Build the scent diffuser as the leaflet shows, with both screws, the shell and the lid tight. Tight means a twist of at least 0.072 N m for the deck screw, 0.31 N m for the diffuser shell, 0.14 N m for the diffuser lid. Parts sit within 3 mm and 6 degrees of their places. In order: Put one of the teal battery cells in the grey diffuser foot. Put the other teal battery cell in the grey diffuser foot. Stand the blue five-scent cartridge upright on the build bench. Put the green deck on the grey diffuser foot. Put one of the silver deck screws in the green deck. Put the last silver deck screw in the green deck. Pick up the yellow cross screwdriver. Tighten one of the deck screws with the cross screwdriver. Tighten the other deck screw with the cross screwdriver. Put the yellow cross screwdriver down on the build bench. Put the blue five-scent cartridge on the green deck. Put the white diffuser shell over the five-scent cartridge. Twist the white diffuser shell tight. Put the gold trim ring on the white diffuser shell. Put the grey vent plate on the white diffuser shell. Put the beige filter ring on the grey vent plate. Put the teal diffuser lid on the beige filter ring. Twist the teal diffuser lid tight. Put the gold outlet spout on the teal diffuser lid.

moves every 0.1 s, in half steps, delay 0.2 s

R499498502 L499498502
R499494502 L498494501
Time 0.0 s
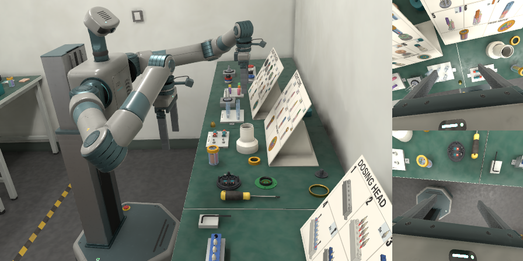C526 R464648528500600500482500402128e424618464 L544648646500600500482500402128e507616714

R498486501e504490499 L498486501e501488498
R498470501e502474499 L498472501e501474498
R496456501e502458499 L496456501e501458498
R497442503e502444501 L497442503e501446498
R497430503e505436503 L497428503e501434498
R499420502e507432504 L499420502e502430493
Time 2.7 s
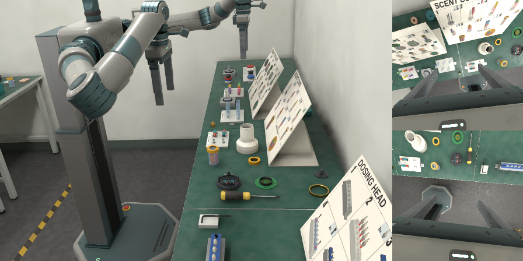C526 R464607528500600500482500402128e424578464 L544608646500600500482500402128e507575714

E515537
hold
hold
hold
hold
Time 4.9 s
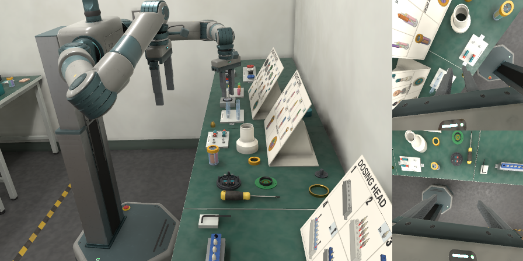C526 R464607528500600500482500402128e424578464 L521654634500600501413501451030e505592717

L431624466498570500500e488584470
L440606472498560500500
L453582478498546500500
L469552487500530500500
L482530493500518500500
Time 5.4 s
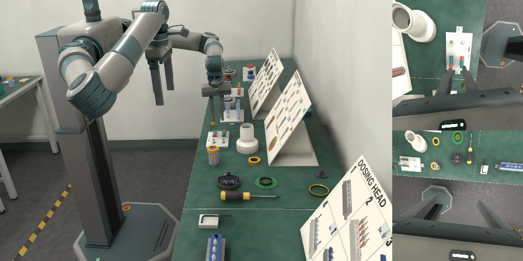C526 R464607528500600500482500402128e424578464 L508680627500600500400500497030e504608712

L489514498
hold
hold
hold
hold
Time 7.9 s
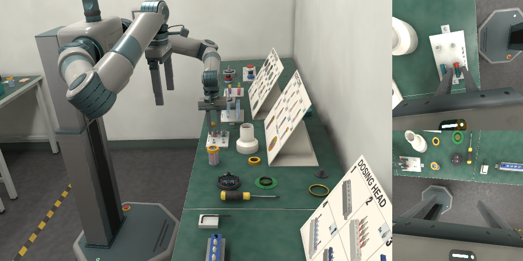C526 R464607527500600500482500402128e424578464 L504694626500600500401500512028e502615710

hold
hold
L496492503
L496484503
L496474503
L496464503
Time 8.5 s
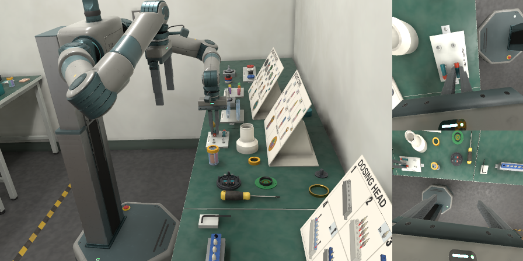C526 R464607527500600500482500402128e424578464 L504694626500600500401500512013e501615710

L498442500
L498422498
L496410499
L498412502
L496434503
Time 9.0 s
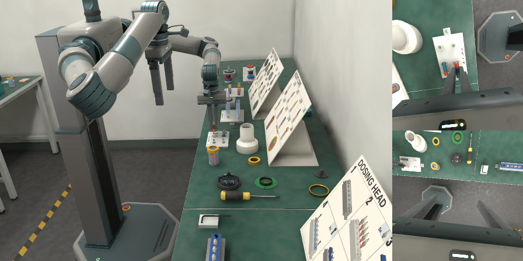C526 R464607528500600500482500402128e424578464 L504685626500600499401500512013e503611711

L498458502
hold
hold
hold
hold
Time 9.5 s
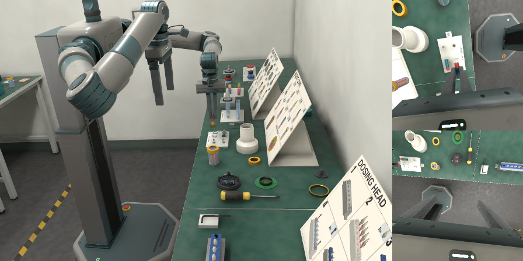C526 R464607527500600500482500402128e424578464 L504673626500600500401500512013e505605711

B500499500
B501493496
B502481490
B504467483
L498496490 B505455477
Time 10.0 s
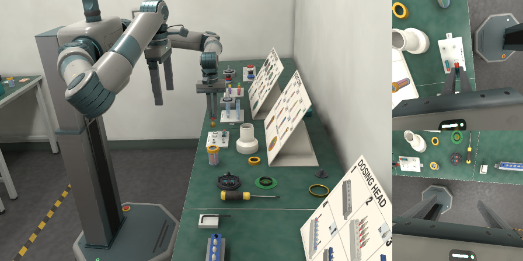C526 R463607526500600500481500402128e423578462 L504673623500600499401500513013e505605709

R495504487 L497496488504500499500 B506446472
B506441469
B506440468
B506443470
B505449473
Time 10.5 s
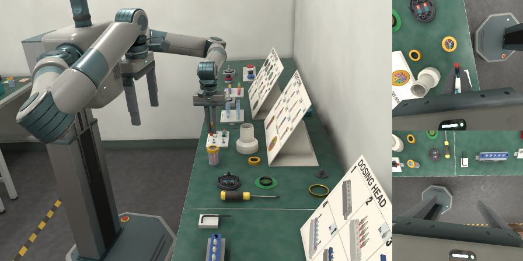C526 R450608489500600500471500404128e406578434 L500673582500600500403500523013e510605672

B504458477
B503469483
B502483491
hold
hold
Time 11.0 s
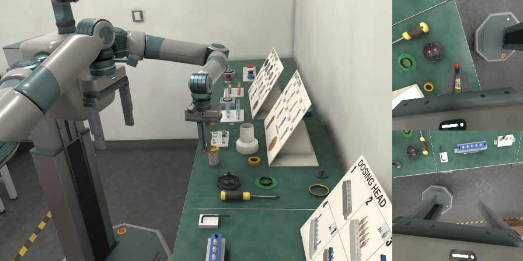C526 R436608460500600501463501407128e386578407 L493673548500600501405500531013e511604634

hold
hold
L495498493500500500500
L497498497
hold
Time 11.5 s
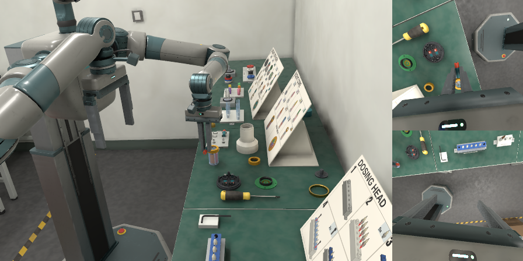C526 R436607461500600500463500407128e384578405 L494673549500600500405500531013e511605632

hold
hold
hold
hold
hold
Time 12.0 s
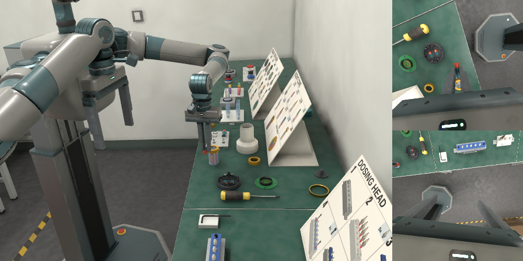C526 R436607460500600500463500407128e384578405 L494673549500600500405500531013e511605632

L505502496500498500500
L512508487500494500500
L527520466500484500500
L544530442500474500500
L559542421499466498500
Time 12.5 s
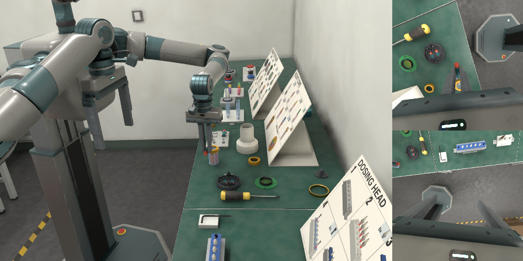C526 R436607460500600500463500407128e384578405 L495674547500600500404500529013e511605631

L565548410499462498500
L560546418499464498500
L547536434499470498500
L531522458499480496500
L517512478497488497500
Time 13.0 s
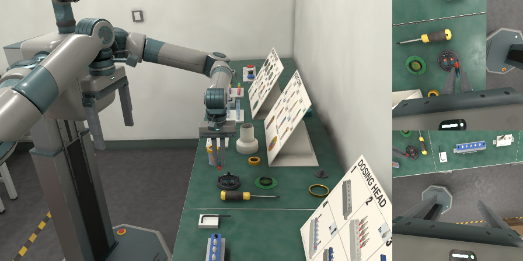C526 R436608460500600500463500407128e384578405 L506683532499600501400499507013e510610618

hold
hold
hold
hold
L499502503500502500500
L500506504500506500500
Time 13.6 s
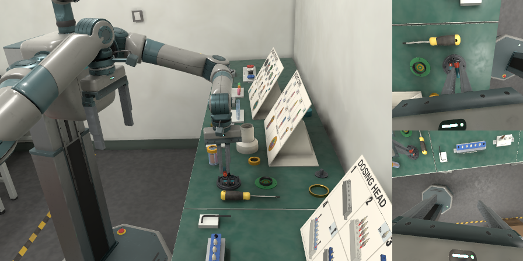C526 R436608460500600500463500407128e384578405 L509685528500600500400500500013e509612613

L500514504500512500500
L500522506500516500500
L498528507500514500500
L498528505500510500500
L497524503
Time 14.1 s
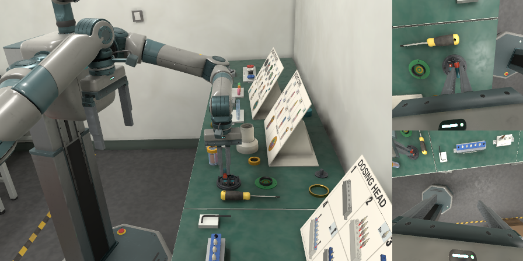C526 R436608460500600500463500407128e384578405 L509688528500600500400500506013e509612613

L498520501
L499514503
L497508503
hold
L497500503500500500515
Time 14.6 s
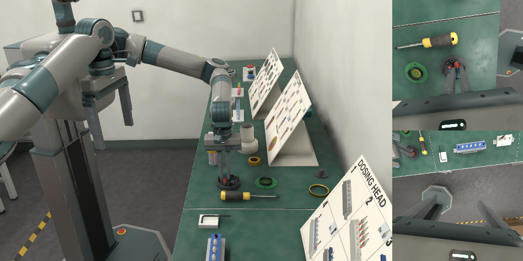C526 R436608460500600500463500407128e384578405 L509692528500600500400500509013e508615613

L499500503500500500504
hold
hold
hold
hold
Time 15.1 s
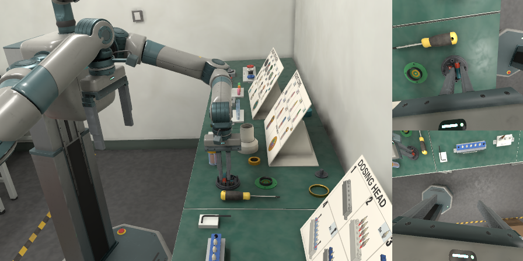C526 R436608460500600500463500407128e384578405 L509693528500600500400500509017e508615613

L500482500
L500470500
L500470500
hold
L496490501
hold
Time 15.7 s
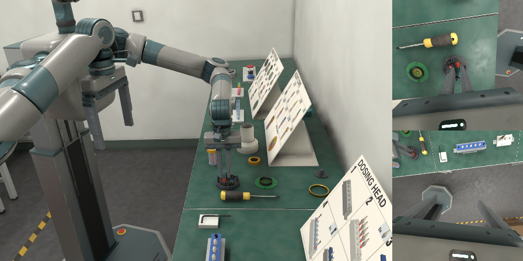C526 R436608460500600500463500407128e384578405 L509690528500600500400500509017e508614613

hold
hold
L498498501500500500483
hold
hold
hold
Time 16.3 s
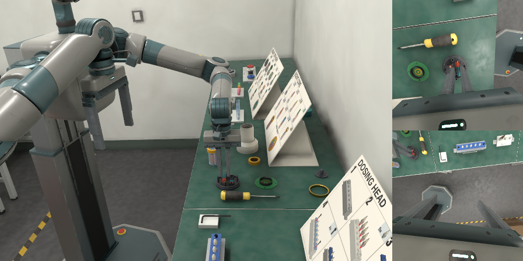C526 R436608460500600500463500407128e384578405 L509689528500600500400500509017e508614613

L497500503
L497506503
L497514503
L498522501
L500522500e497506493
L500518500
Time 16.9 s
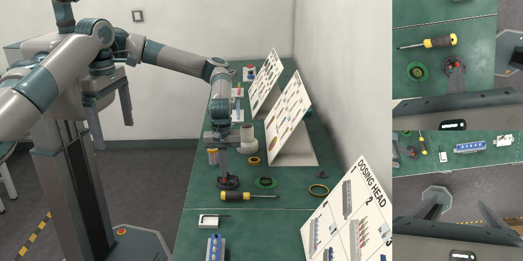C526 R436608460500600500463500407128e384578405 L509690528500600500400500509000e508615613

hold
hold
hold
L501496502
L501486502
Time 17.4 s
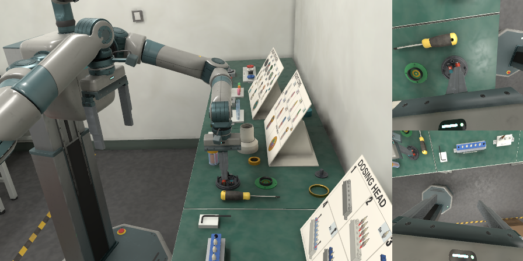C526 R436607460500600500463500407128e384578405 L509692528500600501400500509000e508614612

L501478502
L500472506500498500500
L500464522500486500500
L501456540500468500500
L501454566500442500500
L499454591500422500530
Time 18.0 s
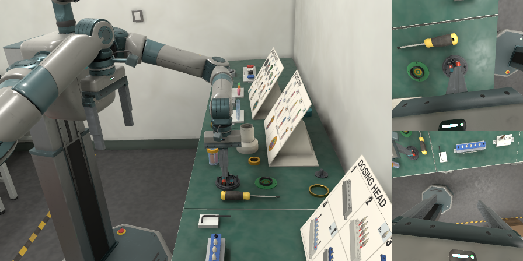C526 R436608460500600500463500407128e384578405 L509689528500600501400500507000e509613613

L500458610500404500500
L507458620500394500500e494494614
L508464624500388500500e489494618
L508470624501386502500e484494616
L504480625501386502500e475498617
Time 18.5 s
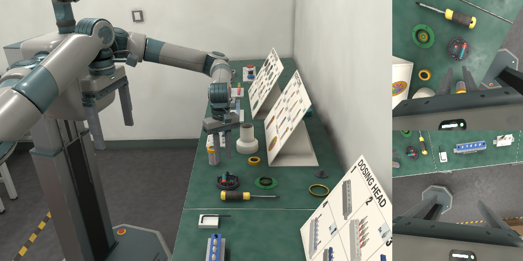C526 R436608460500600500463500407128e384578405 L510680545500600500410500456030e509611631

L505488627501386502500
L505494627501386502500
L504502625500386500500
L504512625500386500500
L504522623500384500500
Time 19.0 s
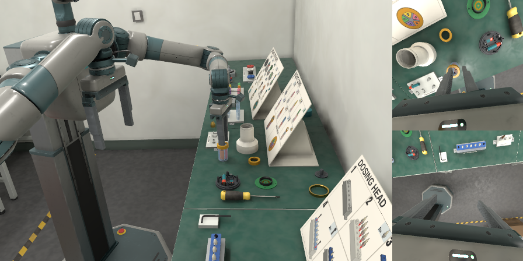C526 R436607460500600500463500407128e384578405 L512676570500600500468500405030e504611655

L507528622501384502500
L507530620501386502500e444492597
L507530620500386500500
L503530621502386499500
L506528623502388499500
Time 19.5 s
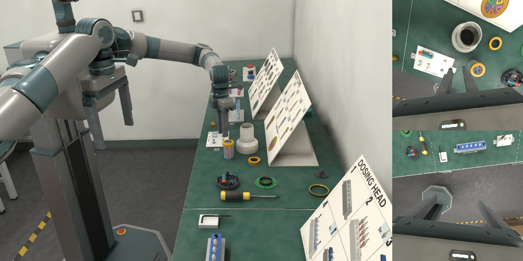C526 R436607460500600500463500407128e384578405 L513680594500600499546500411030e493611678

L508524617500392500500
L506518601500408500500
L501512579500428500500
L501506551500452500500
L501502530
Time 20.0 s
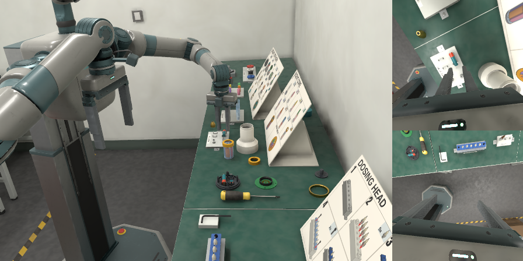C526 R436607461500600500463500407128e384578405 L515686618500600500594500467030e480607695

L501500513500488500500
L498500505
hold
hold
hold
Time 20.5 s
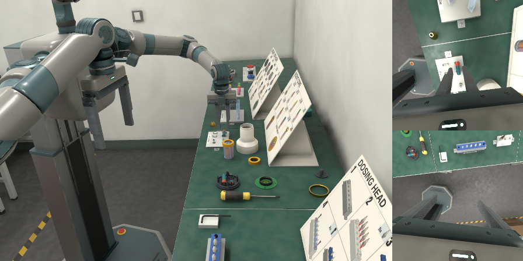C526 R436607461500600500463500407128e384578405 L515687625500600499599500488030e476605699

hold
hold
L497498499
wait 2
L499504498
L499510498
L501522497502502499500
L500532496
L500534496
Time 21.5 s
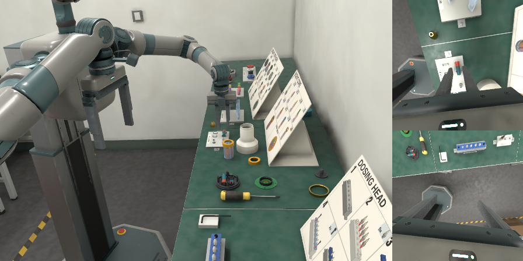C526 R436607461500600500463500407128e384578405 L515688624500600500599500488030e476606699

L501532497500502500500
L500520500
hold
L498502501
hold
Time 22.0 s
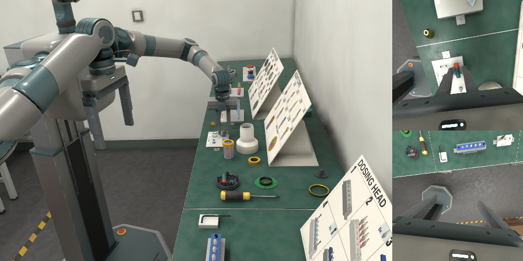C526 R436607461500600500463500407128e384578405 L515694624500600500599500487030e477609698

L498498501499500498470
hold
hold
hold
hold
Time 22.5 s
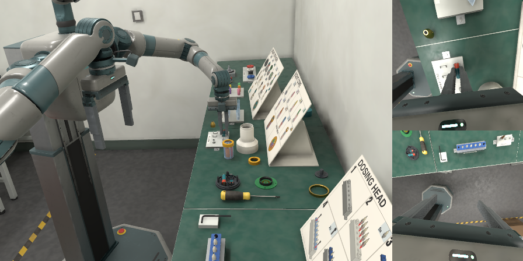C526 R436607461500600500463500407128e384578405 L515694624500600500599500486013e477609698

L498494501
L498488501
L498474501
L498464501e506482500
L497466499
L497474499
L497484497
